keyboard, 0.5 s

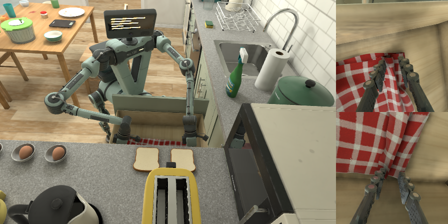R -208 1001 630, -21 95 -22, 2 -22 -98, 30. L 199 999 627, 15 89 -43, -3 -43 -90, 30. Camera 1686, 4 70 71, 100 -6 0

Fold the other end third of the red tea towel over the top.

R> d1 r26 s24 k7 q1 L> r26 s26 k5 l1
